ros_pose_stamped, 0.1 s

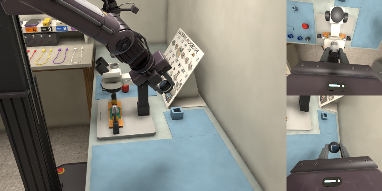R 426 -252 277, 56 35 -75, 80 -1 60, 35. L 273 6 316, 0 0 -100, 0 -100 0, 31. Base. Camera 269 -968 655, 10 86 -49, 99 -12 -1
right_pose: {position: {x: 0.4257, y: -0.2520, z: 0.2773}, orientation: {x: 0.626, y: 0.696, z: 0.339, w: 0.099}}
right_gripper: {position: 0.0348}
left_pose: {position: {x: 0.2732, y: 0.0057, z: 0.3165}, orientation: {x: -1.000, y: -0.002, z: -0.001, w: 0.000}}
left_gripper: {position: 0.0308}
base: {forward: 0.0000, left: 0.0000, turn_left: 0.000}

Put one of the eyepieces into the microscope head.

right_pose: {position: {x: 0.4234, y: -0.2541, z: 0.2784}, orientation: {x: 0.619, y: 0.702, z: 0.339, w: 0.100}}
right_gripper: {position: 0.0179}
left_pose: {position: {x: 0.2731, y: 0.0031, z: 0.3160}, orientation: {x: -1.000, y: -0.004, z: -0.001, w: 0.000}}
left_gripper: {position: 0.0145}
base: {forward: -0.0001, left: 0.0001, turn_left: 0.000}
